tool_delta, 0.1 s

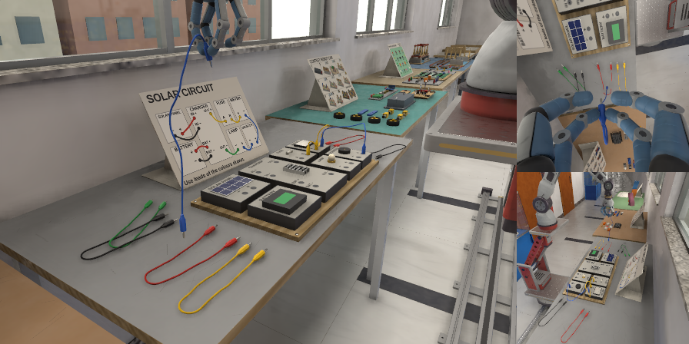R -84 49 768, -5 99 -11, 73 -4 -69, 22, tips 18 -20 131, 18 18 128, -18 10 145, -18 -13 145. Base. Camera 451, 0 37 93, 100 1 0

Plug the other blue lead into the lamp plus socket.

R500501498500499501501t500499500i500499500m501491496r498510496
